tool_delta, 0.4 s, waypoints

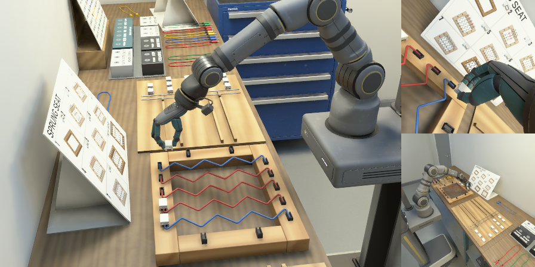R -97 642 1039, 0 100 0, -99 0 -12, 14, tips 12 25 104, 20 52 105, 5 51 105. Base. Camera 743, -1 51 86, 100 2 0

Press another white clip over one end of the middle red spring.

R601520515501500499486t501518494i498493498m500490496 B501501500
